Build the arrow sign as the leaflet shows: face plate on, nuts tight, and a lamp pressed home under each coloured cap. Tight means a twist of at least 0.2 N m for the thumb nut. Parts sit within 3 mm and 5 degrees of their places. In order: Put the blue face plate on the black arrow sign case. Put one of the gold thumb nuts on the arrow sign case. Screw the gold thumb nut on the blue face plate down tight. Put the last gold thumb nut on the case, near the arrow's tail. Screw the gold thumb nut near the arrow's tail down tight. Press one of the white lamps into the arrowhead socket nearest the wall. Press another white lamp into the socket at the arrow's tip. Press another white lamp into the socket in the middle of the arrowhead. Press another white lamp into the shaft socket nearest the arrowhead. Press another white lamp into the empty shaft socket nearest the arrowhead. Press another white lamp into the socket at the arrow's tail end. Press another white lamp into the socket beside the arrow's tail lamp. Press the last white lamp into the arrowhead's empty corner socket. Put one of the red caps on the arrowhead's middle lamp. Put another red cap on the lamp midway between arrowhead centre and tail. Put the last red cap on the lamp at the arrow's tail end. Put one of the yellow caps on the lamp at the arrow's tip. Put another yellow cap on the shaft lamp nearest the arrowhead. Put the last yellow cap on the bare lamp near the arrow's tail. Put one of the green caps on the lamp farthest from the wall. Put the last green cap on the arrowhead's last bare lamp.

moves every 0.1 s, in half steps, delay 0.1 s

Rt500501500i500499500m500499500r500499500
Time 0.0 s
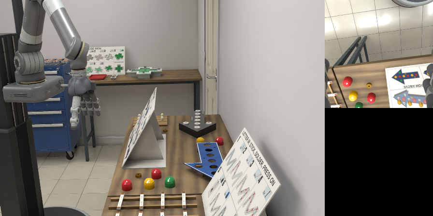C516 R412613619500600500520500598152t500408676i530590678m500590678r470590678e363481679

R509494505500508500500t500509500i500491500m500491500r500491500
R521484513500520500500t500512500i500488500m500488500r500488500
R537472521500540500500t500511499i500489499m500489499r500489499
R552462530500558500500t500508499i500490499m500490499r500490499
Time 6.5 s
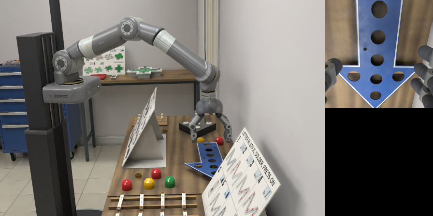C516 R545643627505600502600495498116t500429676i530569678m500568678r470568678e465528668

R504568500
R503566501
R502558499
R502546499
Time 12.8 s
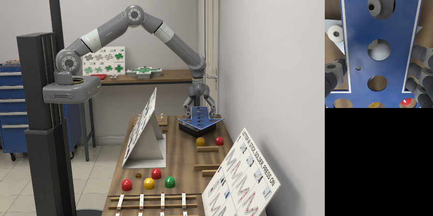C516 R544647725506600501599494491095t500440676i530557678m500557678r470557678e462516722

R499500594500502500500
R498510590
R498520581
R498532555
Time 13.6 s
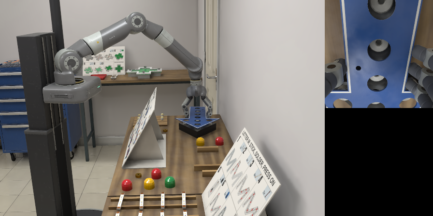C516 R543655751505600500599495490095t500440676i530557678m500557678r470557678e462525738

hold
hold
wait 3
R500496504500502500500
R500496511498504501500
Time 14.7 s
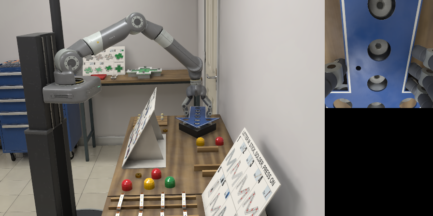C516 R543655753505600500599495489095t500440676i530557678m500557678r470557678e462526739

R498500501501500497500
R499506503501498497500
R500508500
R499506498
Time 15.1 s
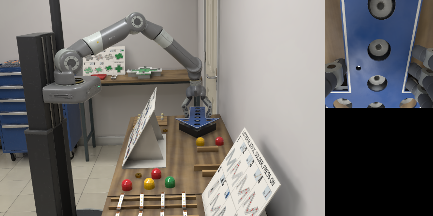C516 R543655753506600500599494489095t500440676i530557678m500557678r470557678e462526739

R500502500
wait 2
R499498498
R499500498
R499504498
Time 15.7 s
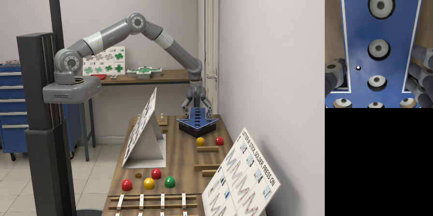C516 R543657753506600500599494489095t500440676i530557678m500557678r470557678e462526739

R500510500
R500512500501502502500
R500512500
R500510500
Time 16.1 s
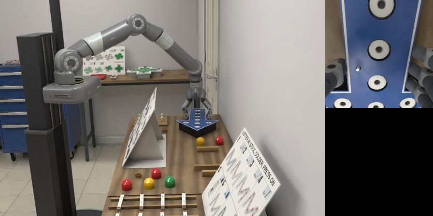C516 R543659753506600501599494489095t500440676i530557678m500557678r470557678e463528739

R499508498
R499504498
hold
hold
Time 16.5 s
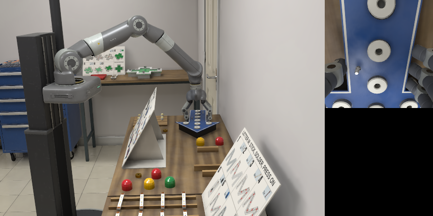C516 R543661753506600501599494489095t500439676i530557678m500557678r470557678e464530739

R500502500t500515500i500495500m500493500r500495500
Rt500502503i500508501m500503502r500508501
Rt500485504i500543494m500513503r500543494
Rt500473501i500551490m500527501r500551490
Rt500470497i500548483m500528498r500548483
Rt500482497i500528484r500530482
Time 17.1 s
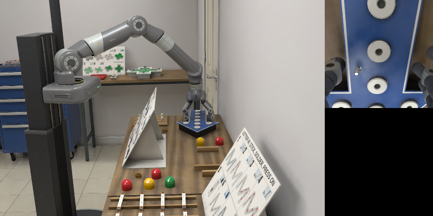C516 R543661753506600501599494489110t500433680i530582678m500566681r470582678e464530739

Ri500518487r500517487
Rt500495498m500503499
Rr500504497
R497488499t500506499m500492500
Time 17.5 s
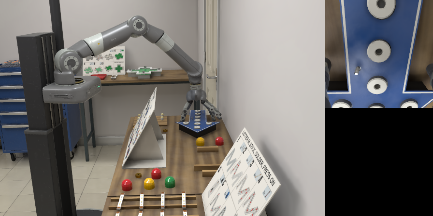C516 R543661753506600501599494489152t500410677i530624658m500590678r470623658e464530739

R497468499t500511500m500488500
R492450497498506501500t500511500m500489500
R479436492496516502500t500509499m500490499
R454442485493530503500t500507499m500489499
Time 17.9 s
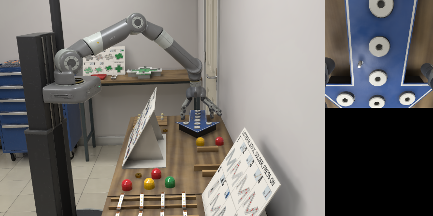C516 R542655752506600500599494487137t500418677i530625657m500579679r470625657e462525739

R426462475491544504500t500507499m500489499
R406484469490554507500t500507500m500488500
R399494463489560509500t500507500m500487500
R398500461490562511500t500508500m500487501
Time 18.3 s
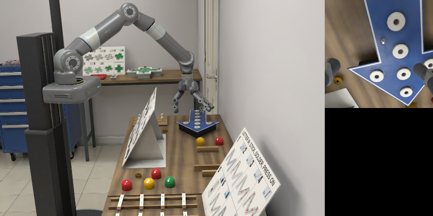C516 R528646747502600493590495457116t500427676i530625657m500565678r470625657e451513744

R398502461490560511500t500508500m500487500e462480532
R403512463491550510500t500509500m500488500
R415526469493538509500t500509500m500488500
R437538475495524509500t500510500m500488500
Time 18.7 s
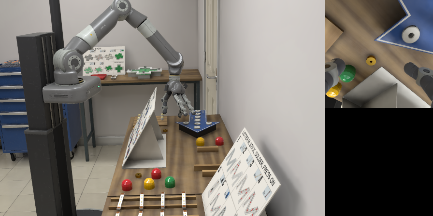C516 R506647739492599488564496423092t500435676i530625657m500550678r470625657e443507749

R468542486498510505500t500510500m500488500
R487532495t500510500m500488500
R495514498500500500500t500510500m500488500
Rt500511500m500495500
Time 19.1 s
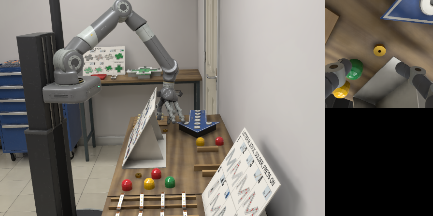C516 R497655735487598488555497417067t500445676i530625657m500536678r470625657e444510751

R500500500t500512500m500496500
Rt500512500m500498500
Rt500512500
Rt500512500
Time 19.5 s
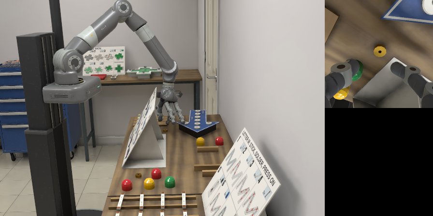C516 R497655735487598488555497417048t500458676i530625657m500529678r470625657e444510751

Rt500504499i500499501m500493498r500499501
Rt500504500i500499500m500499500r500500499
R500504500t500504499m500496499r500499500
R501514497t500509498i500497503m500491497r500495504
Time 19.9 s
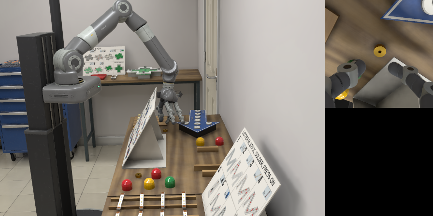C516 R497655735487598488555497417035t500467676i530624658m500524677r470624658e444510751

R504528494t500502500i500505496m500503501r500501499
R505540496i500505496
R503544497t500498501m500507502
R500540500
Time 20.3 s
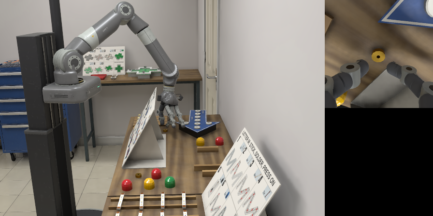C516 R497661735487598488555497417030t500471675i530623658m500525678r470623658e447514751

R498530501
R500516500
R501506497
hold
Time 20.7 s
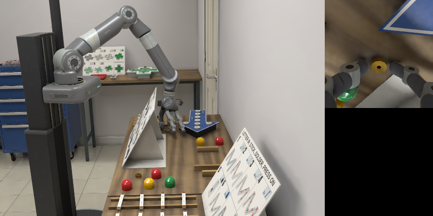C516 R497667735487598488555497417033t500471676i530624657m500527678r470624657e450518751

hold
Rt500504500m500495500
hold
Rm500495500
